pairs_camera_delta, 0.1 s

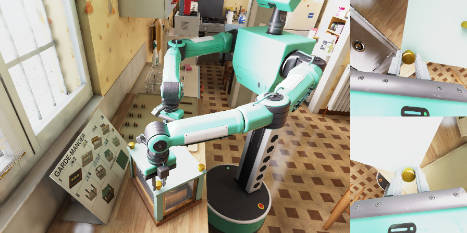R -26 67 991, -4 83 56, -88 -30 38, 26. L -58 232 739, -4 83 56, 85 -26 45, 26. Base. Camera 837, 4 -83 -56

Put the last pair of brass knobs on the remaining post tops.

R: position x=+0 y=+6 z=+5 rotation rx=+0.0 ry=+0.1 rz=-0.2 grip=-9 | L: position x=+0 y=+4 z=+3 grip=-26 | base forward=+0 left=+0 turn_left=+0.0
